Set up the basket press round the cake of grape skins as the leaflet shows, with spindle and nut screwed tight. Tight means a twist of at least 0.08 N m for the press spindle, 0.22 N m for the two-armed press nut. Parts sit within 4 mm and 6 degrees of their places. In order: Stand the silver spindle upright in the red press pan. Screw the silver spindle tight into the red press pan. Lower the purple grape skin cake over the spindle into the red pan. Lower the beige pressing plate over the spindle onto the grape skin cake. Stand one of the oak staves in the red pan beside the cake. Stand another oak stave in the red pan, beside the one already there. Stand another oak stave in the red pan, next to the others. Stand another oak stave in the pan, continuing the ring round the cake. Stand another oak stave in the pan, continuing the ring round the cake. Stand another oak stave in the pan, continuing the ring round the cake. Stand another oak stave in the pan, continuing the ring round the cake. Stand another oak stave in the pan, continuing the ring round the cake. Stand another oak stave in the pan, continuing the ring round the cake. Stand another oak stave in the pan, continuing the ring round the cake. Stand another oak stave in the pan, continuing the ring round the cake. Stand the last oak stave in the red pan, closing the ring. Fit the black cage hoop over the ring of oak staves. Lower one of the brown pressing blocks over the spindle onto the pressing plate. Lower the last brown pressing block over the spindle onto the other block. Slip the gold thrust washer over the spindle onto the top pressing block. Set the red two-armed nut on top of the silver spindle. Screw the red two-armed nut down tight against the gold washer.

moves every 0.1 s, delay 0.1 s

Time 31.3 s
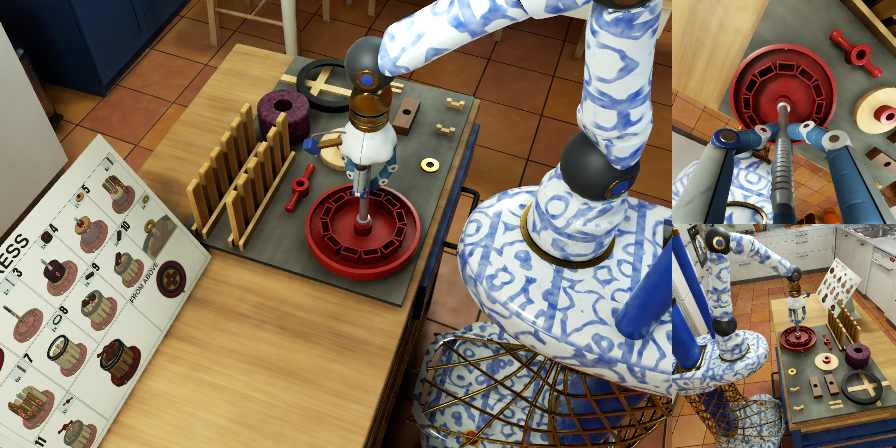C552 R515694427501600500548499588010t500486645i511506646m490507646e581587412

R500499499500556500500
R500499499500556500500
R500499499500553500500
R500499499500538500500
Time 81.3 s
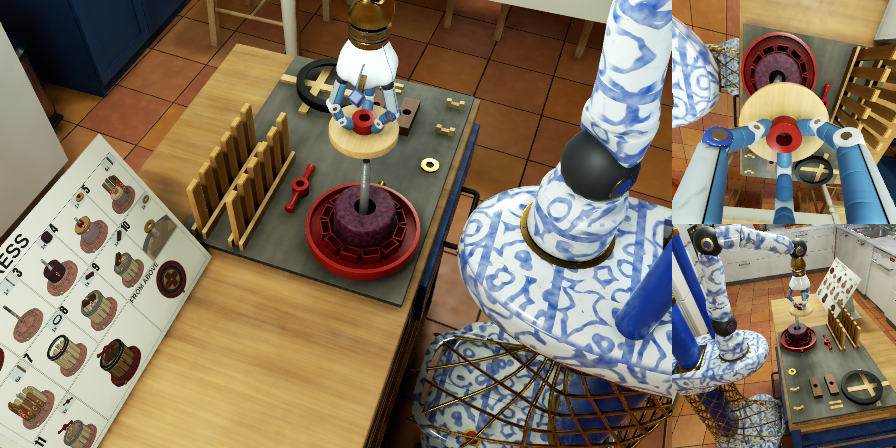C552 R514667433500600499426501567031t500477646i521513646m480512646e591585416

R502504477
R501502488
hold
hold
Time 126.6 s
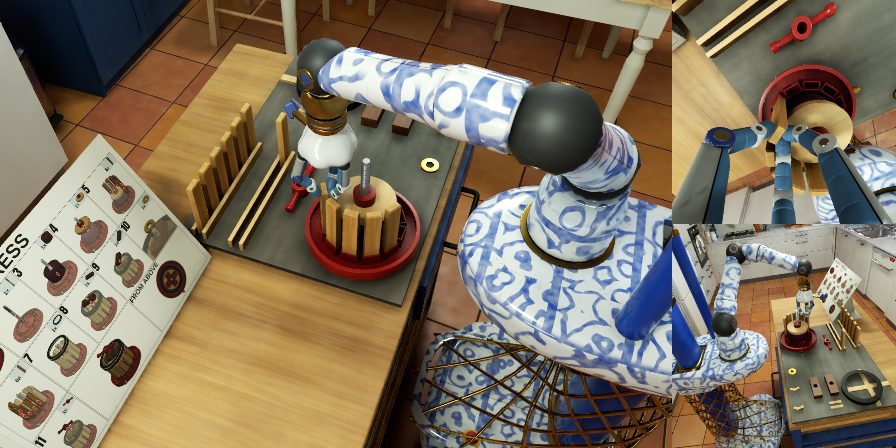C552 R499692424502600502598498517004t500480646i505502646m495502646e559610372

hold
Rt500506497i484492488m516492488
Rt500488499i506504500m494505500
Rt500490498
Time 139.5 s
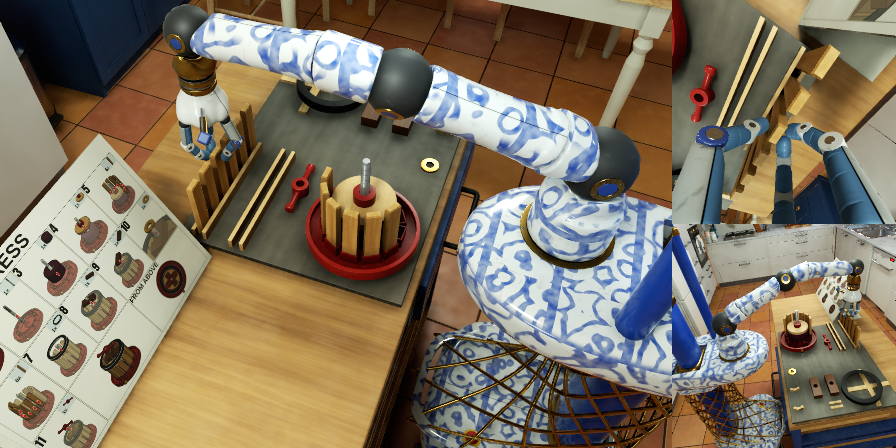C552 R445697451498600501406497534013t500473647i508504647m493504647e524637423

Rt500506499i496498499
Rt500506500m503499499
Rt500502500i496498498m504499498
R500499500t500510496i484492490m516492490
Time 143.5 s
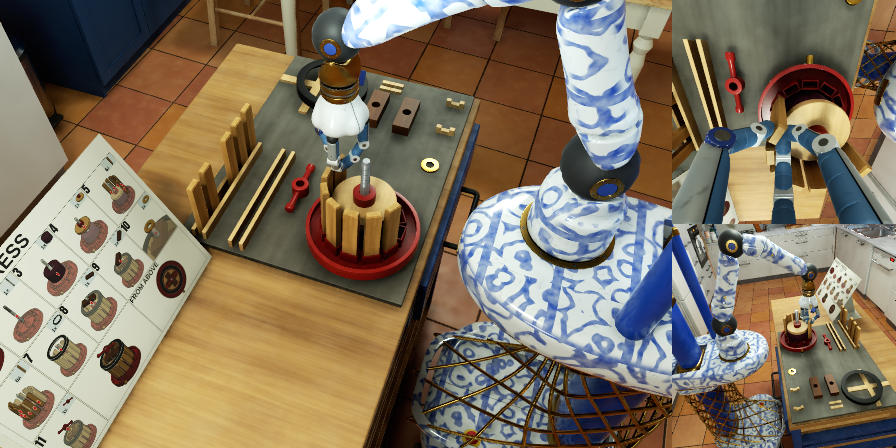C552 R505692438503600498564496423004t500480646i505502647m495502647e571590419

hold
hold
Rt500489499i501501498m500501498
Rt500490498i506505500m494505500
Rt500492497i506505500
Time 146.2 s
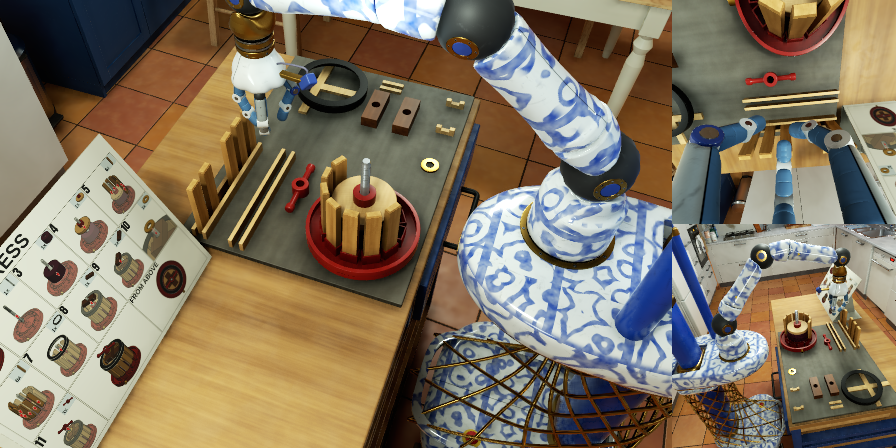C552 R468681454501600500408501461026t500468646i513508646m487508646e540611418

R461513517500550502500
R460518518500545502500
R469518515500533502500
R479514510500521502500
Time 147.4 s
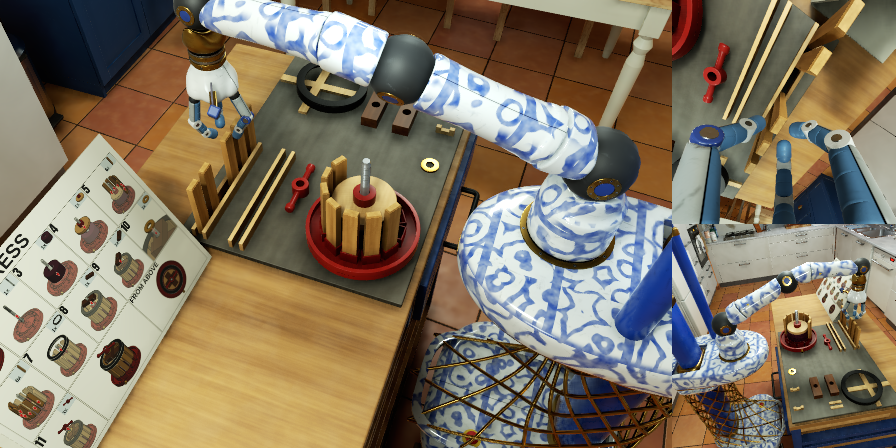C552 R449695461499600501406499534026t500468646i513508646m487508646e525636429

R500510500
hold
hold
hold
Rt500502500i498499500m502499500
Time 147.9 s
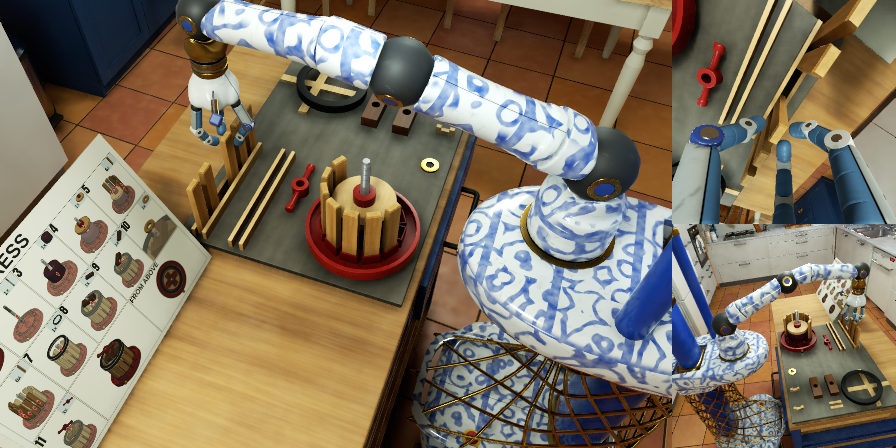C552 R449698461499600500406499534026t500468646i513508646m487508646e525637429

Rt500504500i496498500m504498500
Rt500504500
Rt500504500i496497500m504498500
Rt500504500i496497500m504498500
Rt500504500i496497500m504497500
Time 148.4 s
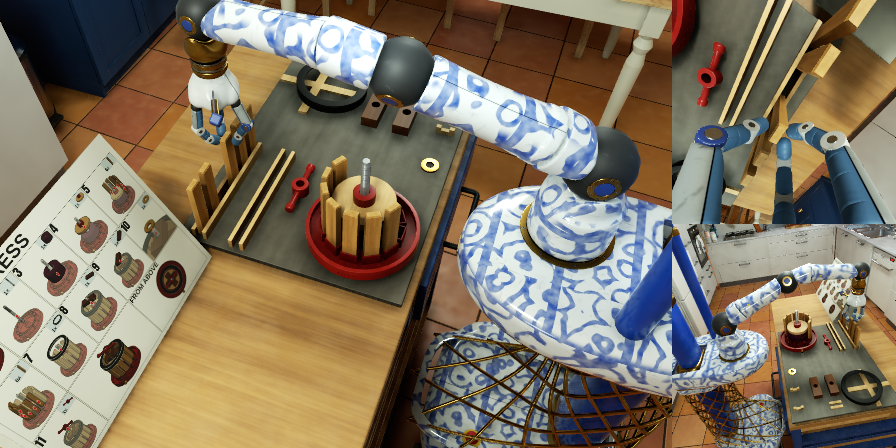C552 R449698461499600500406499534016t500473646i509505647m491505647e525637429

Rt500504500i496497500m504497500
Rt500504500i496498500m504498500
Rt500504500
R500499500t500504499i493497496m507497496
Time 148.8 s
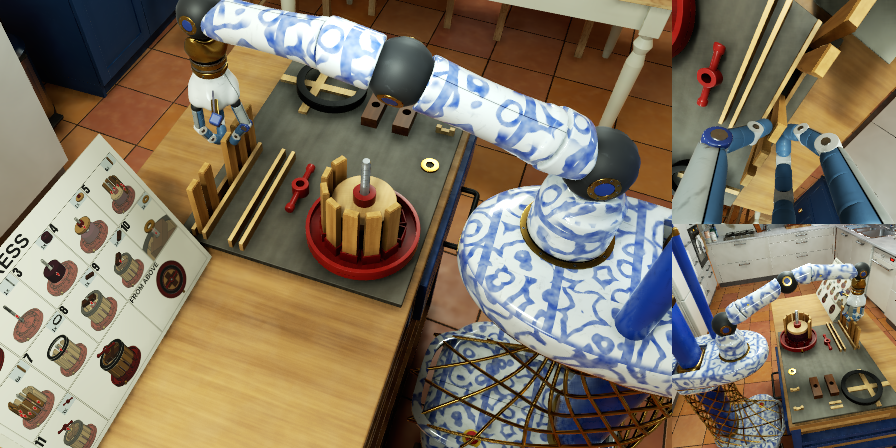C552 R449698461499600500406499534009t500477647i507503648m493503648e525637429

R500494500t500513494i481490486m519490486
R500488500t500522488i472484475m528484475
R501482500t500524486i470483472m530483472
R502479499t500523487i470484473m530484473
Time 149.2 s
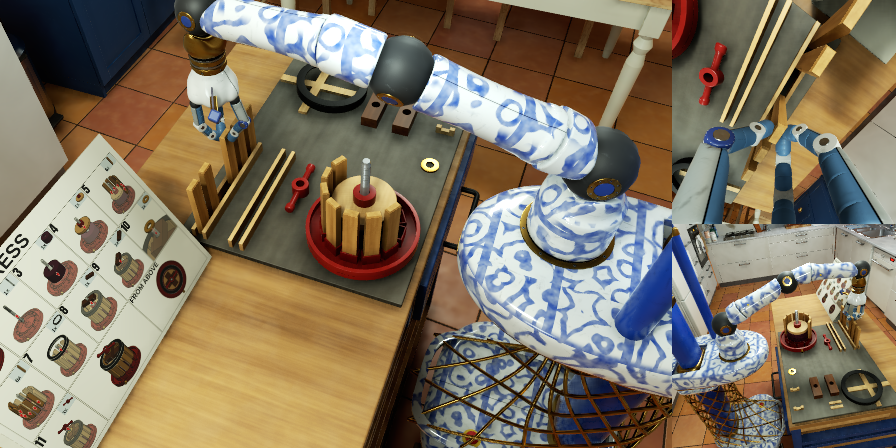C552 R449694461499600500406499534005t500479646i505502646m495502646e525637430

R514478494500497499500t500523488
R528480488500490499500
R539485486500475500500e528447466
R544492490501461500500
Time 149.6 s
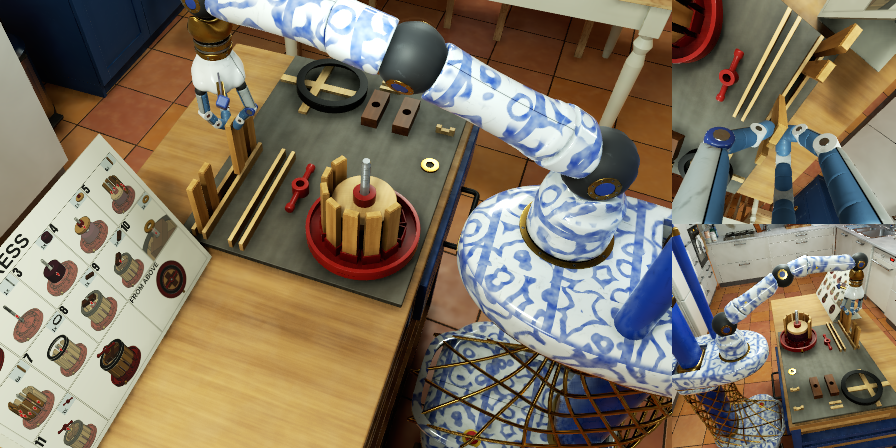C552 R457685458499600500403499523004t500480645i505502646m495502646e533620421

R544496493501454499500
R544497493500451499500
R543497493500451499500
R543498493500451499500
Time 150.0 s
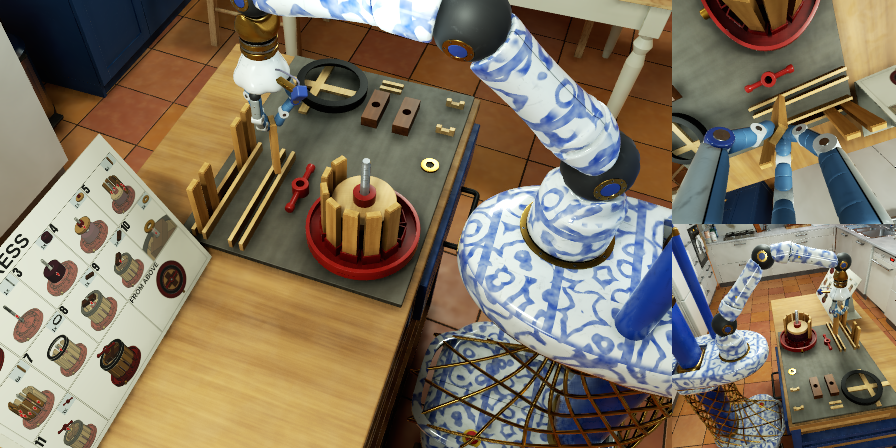C552 R476684455499600499410498456004t500480645i505502646m495502646e549603417

R543498494500450499500
R543498494500450499500
R543497494500451500500
R541498493500453500500
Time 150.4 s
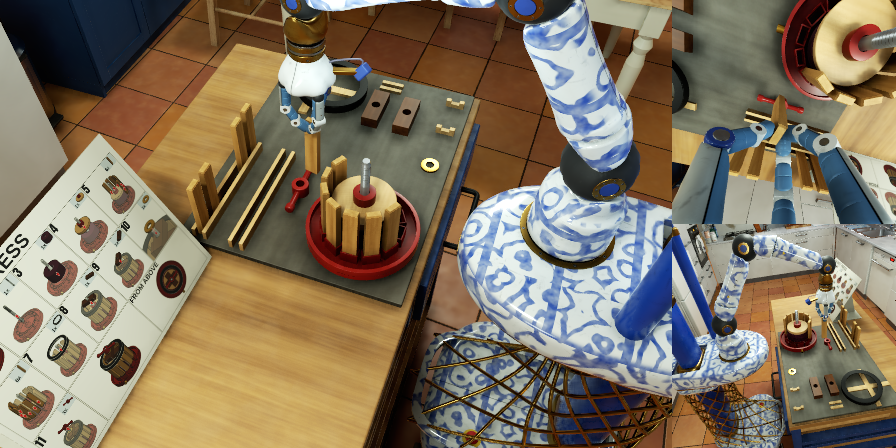C552 R495683452500600498464498407004t500480645i505502646m495502646e566592419

R537499487500461499500
R530501481499472499500
R520502480499485499500
R511502483500495499500
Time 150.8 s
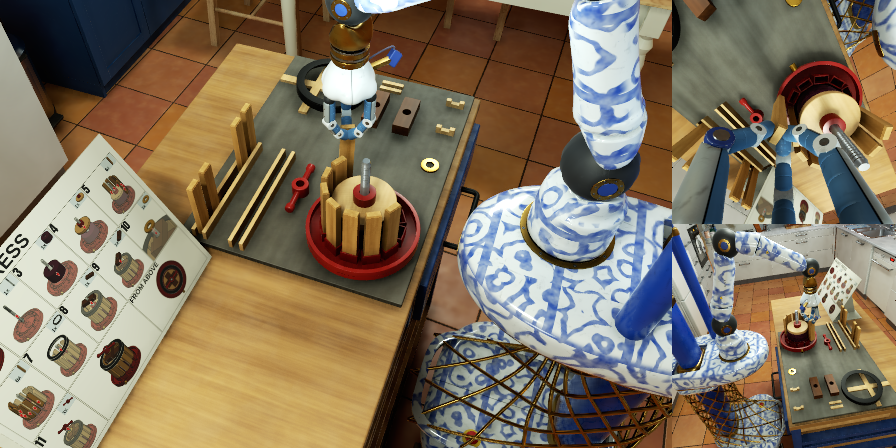C552 R510683446500600497515497401004t500480645i505502646m495502646e579587419

R504501490
hold
hold
hold
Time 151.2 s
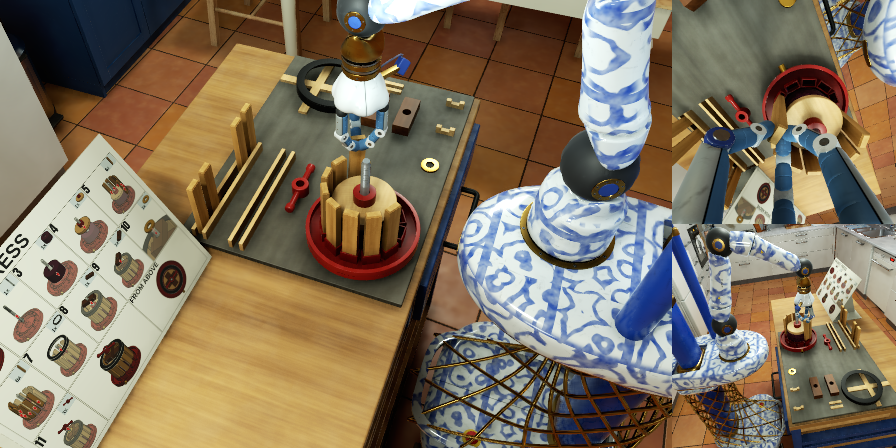C552 R512684442501600498517498401004t500480645i505502646m495502646e581587418

R499503498500500499500
R499506496500500498500
R499507497
R500507499
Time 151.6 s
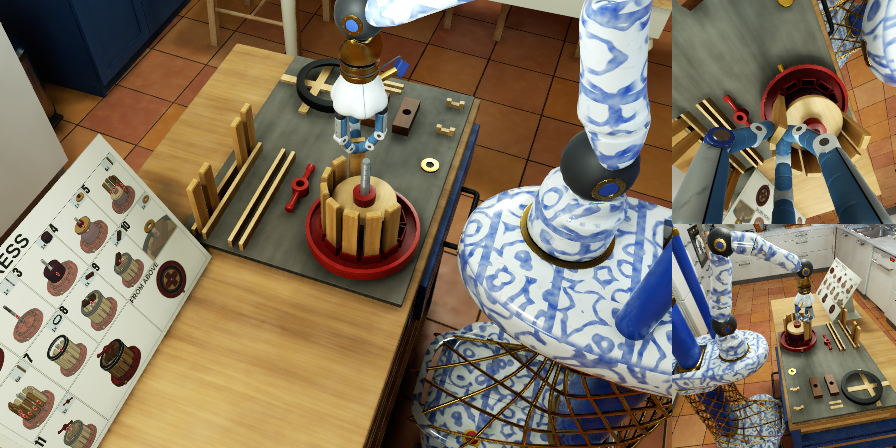C552 R512686441503600498517497401004t500480645i505502646m495502646e579588418

R501510500
R501512500
R500512500
R500511500
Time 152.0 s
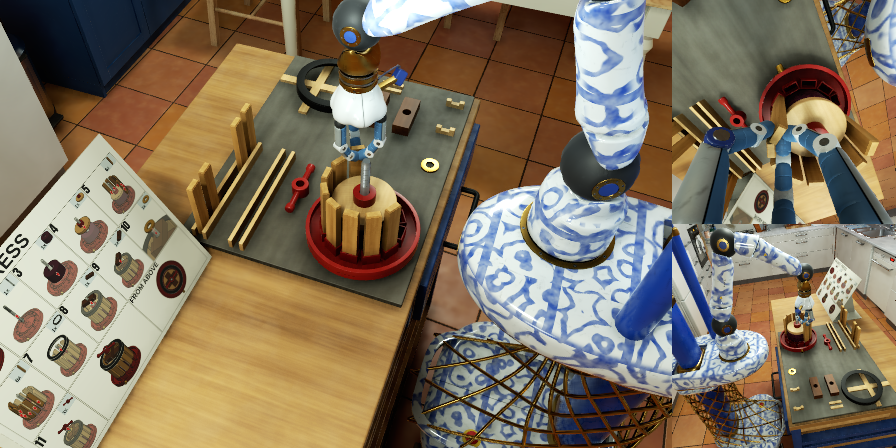C552 R512690441503600498517497401004t500480645i505502646m495502646e576588418

R500507500
hold
hold
Rt500504497i485492489m515492489
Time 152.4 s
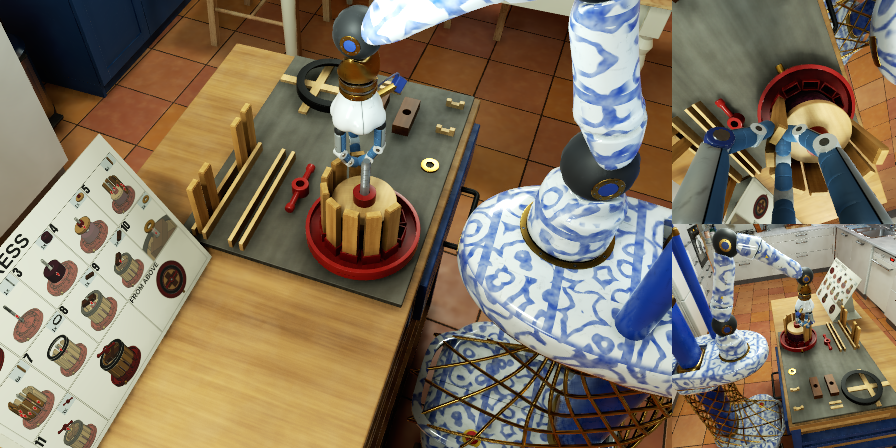C552 R512693441503600498517497401004t500480645i505502646m495502646e576588418

Rt500488499i506504500m494505500
Rt500490498i506505500
Rt500489498i507506501m493506501
Rt500494501i505504501
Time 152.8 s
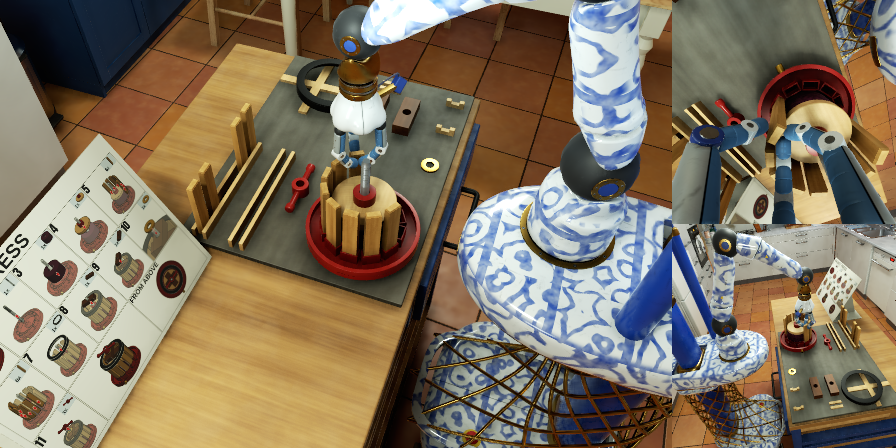C552 R512693441503600498517497401020t500469643i510506646m490506646e576588418

Rt500498503m497502501
Rt500501503
hold
hold
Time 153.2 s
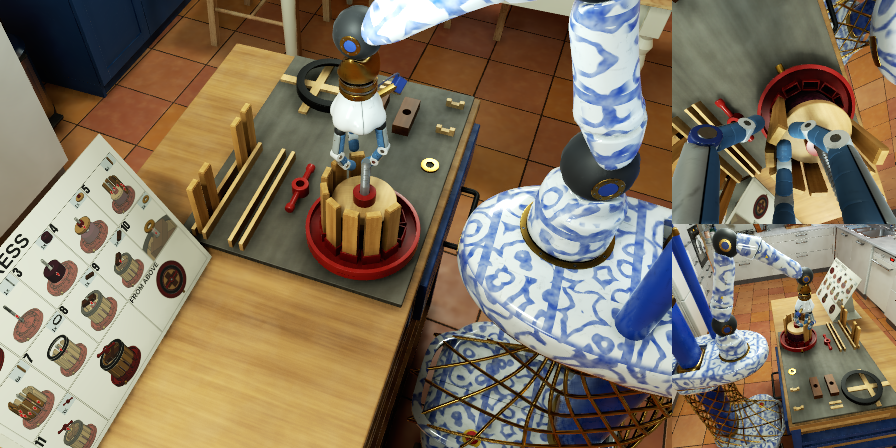C552 R512693441503600498517497401026t500467646i513507646m487508647e576588418

hold
R500490500
R498479500501501500500
R490469500501509500500
R478465500501520500500e494501495
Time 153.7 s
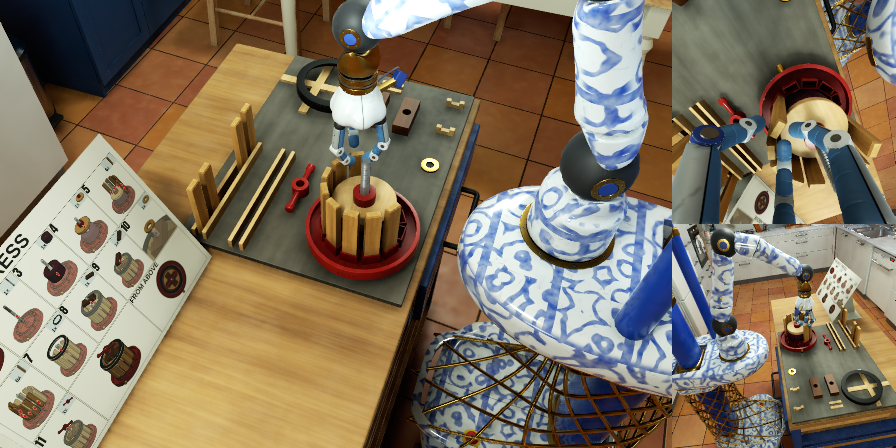C552 R511687441503600498515498401026t500468647i513507646m487508647e578588418

R462478501501534500500e475508493
R450494500501545501500e459516493
R444503500500550501500e453521493
R445505501500550502500e453525492
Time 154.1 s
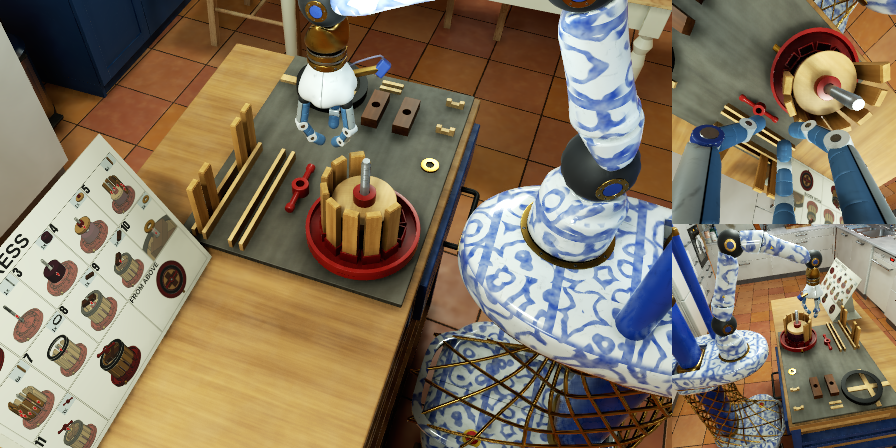C552 R493679441501600499461500408026t500468647i513508646m487508647e563594415

R444506501501551502500
R443506500500551503500
R443507500500551503500
R444509501499550503500
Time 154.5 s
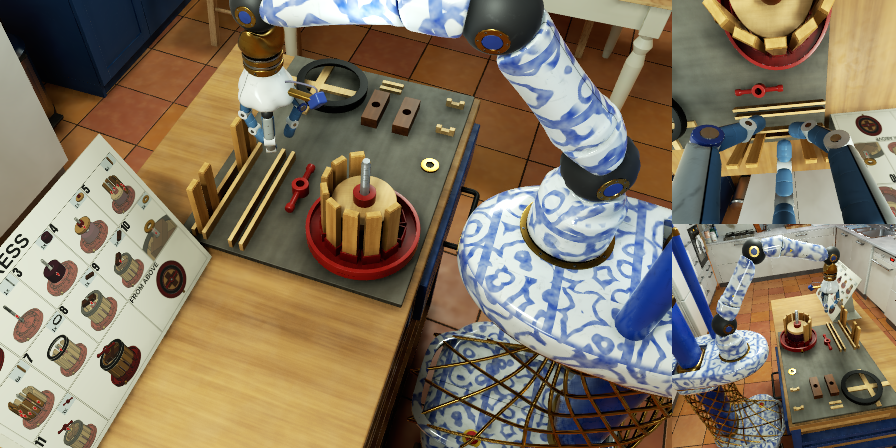C552 R469681441499600500408499461026t500468647i513508646m487508647e542609413

R445515502499546504500
R450519502499540503500
R462517502499528503500
R476514501499517503500
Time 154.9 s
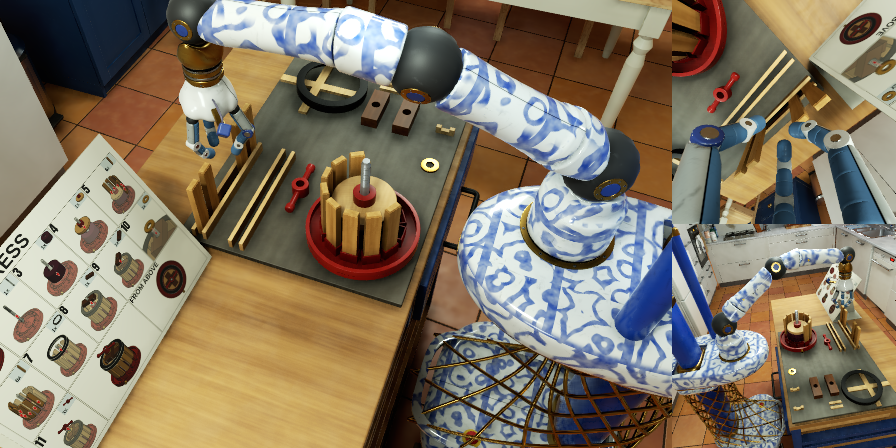C552 R447687442497600502403497524026t500468647i513508646m487508647e526632419

R488507500499508502500
hold
R499501501
hold
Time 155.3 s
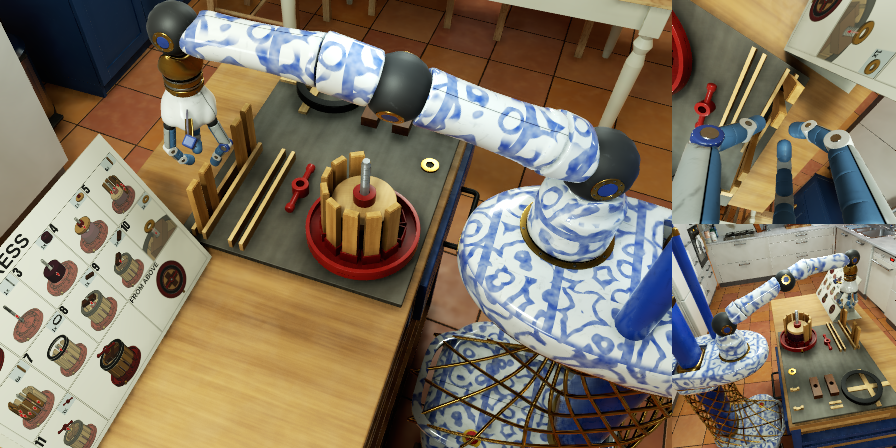C552 R442690441495600501406495534026t500468647i513508646m487508647e523637422

hold
R499508500
R499516499
R500518499
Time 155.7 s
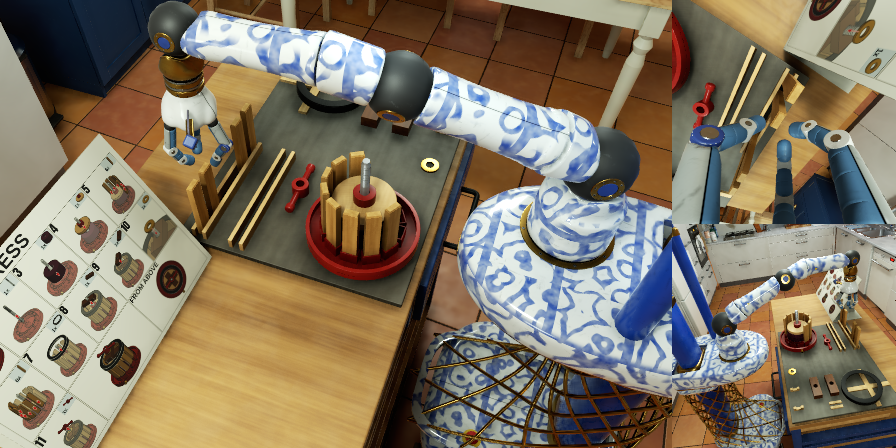C552 R442692441495600501406495534026t500468647i513508646m487508647e523637421

R500516500
R500510501
hold
hold
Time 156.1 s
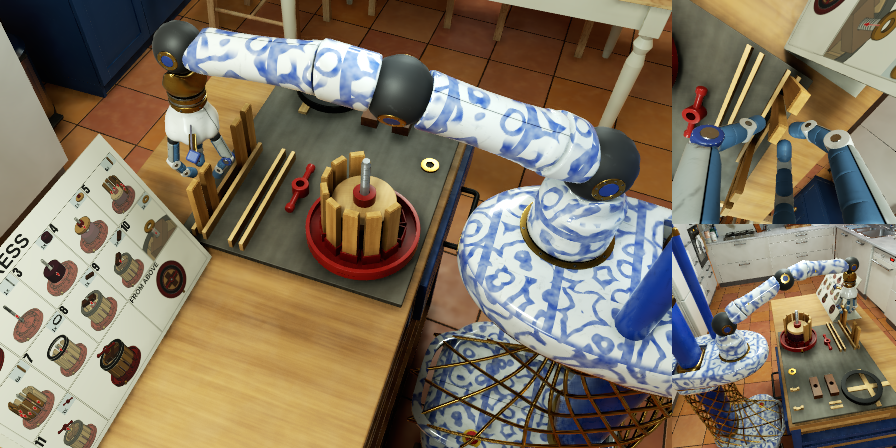C552 R442698442495600501406495534026t500468647i513508646m487508647e523637419

hold
Rt500503500i498499500m502498500
Rt500505500i496498500m504497500
Rt500505500m504497500
Rt500505500i496497500m505497500
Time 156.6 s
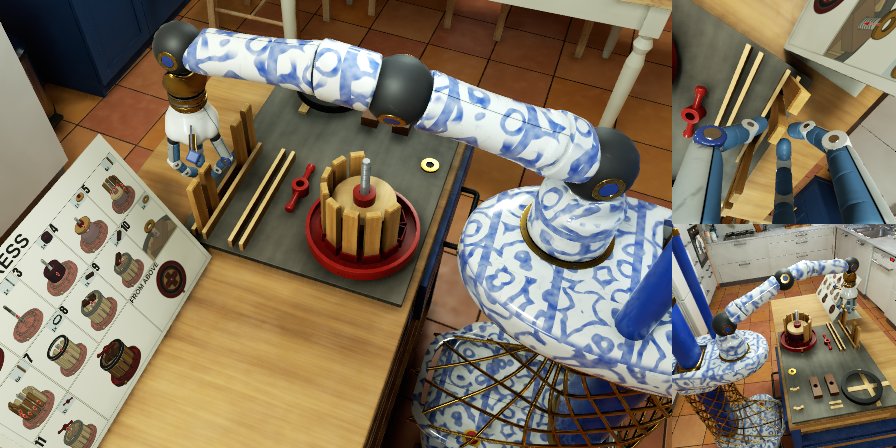C552 R442698441495600501406495534018t500472646i510506647m490506647e523637419

Rt500505500i496497500m505497500
Rt500505500i496497500m505497500
Rt500505500i495497500
Rt500505500
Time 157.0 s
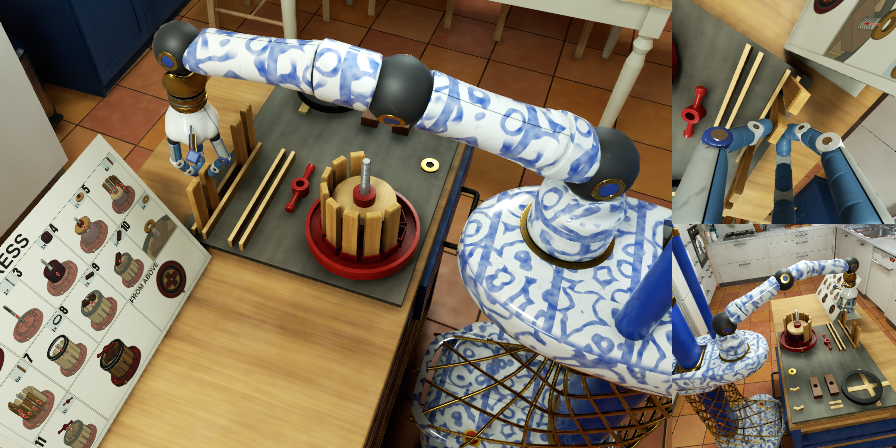C552 R442698441495600501406495534009t500477647i507504648m494503648e523637419

Rt500505498i492496495m509496495
R500499500t500514493i481489485m520489485
R500494500t500522487i472484474m530483473
R500488500t500524487i470484473m531483472
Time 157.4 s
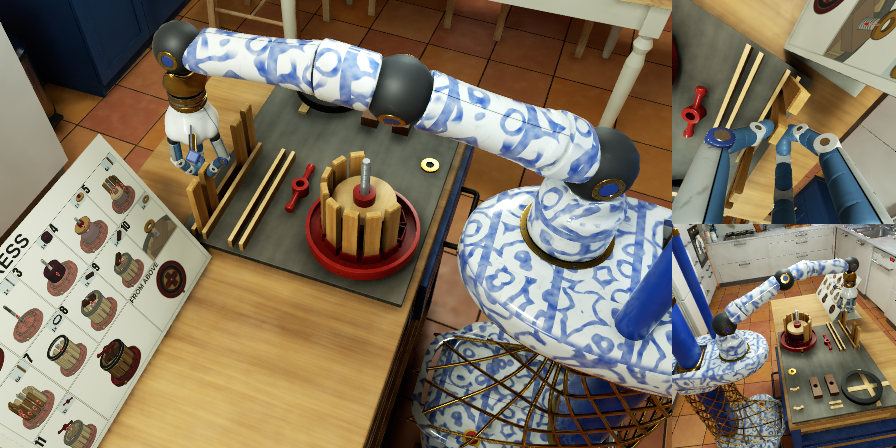C552 R442697441495600501406495534005t500480646i505502646m495502647e523637420

R500482500m531483472
R503479500i471484474
R516478498501497500500
R531480496501493500500
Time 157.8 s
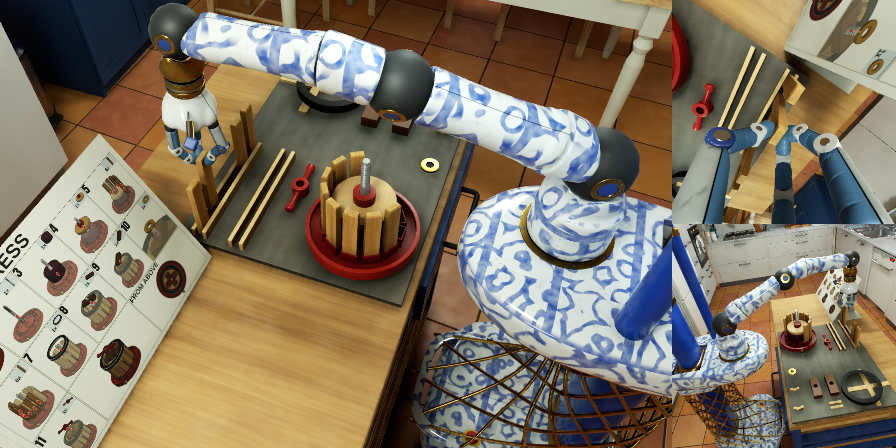C552 R444689441495600502405495532004t500480646i505502646m495502646e526631419

R546484499500484499500e535444474
R554491506500473499500
R556496510501467498500
R558497510501464498500
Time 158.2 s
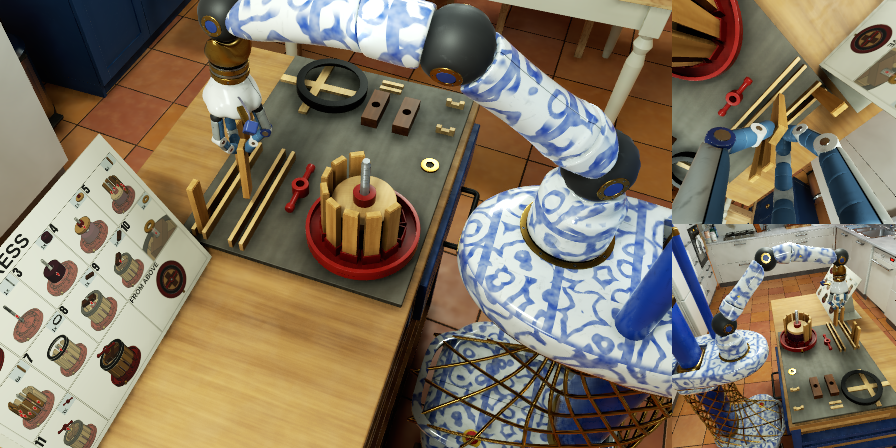C552 R466684443495600500400495497004t500480646i505502646m495502646e543608411

R557497510501464498500
R557497510501464498500
R558497511500464499500
R558497511500463499500
